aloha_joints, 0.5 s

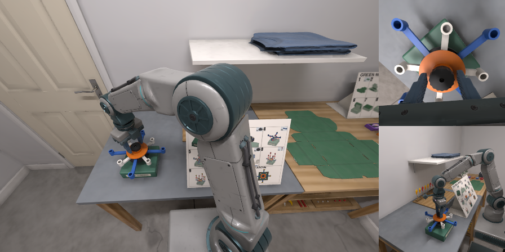R joints -37 19 14 99 -5 62 -3, 381 364 148, 0 1 -100, 82 -57 0, 52. Torso joints 460. Base. Camera 6 146 615, 72 -4 -69, -5 -100 0
[-0.654, 0.327, 0.239, 1.730, -0.082, 1.088, -0.049, 0.47, 0.460, 0.000, 0.000, 0.000]

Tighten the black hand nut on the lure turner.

[-0.508, 0.344, 0.429, 1.729, -0.157, 1.098, -1.020, 0.47, 0.460, 0.000, 0.000, 0.001]
